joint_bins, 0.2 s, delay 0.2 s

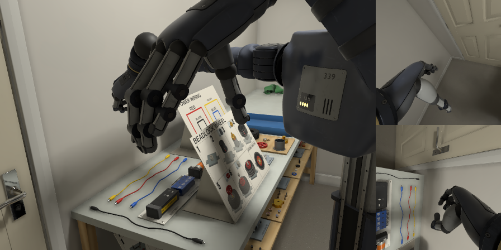R joints 88 71 -75 117 -120 109 -146, 451 -426 353, -35 -46 -81, 94 -21 -28, 12, tips 17 26 106, 18 63 107, 6 43 73, -10 41 65, -21 39 59. L joints 81 34 -33 96 53 -115 35, 575 237 502, 0 0 -100, -100 0 0, 96, tips 15 12 123, 21 -106 124, 4 -106 125, -13 -107 122, -28 -104 102. Torso joints 830. Camera 718 513 600, -42 -86 -31, -89 45 -4

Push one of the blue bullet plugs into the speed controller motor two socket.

115 140 116 136 106 128 136 31 128 129 128 128 128 128 128 128 128 128 128 128 128 128 128 128 128 128 128 128 128 128 255 128 128 128 128 128 128 128 128 128 128 128 128 128 128 128 128
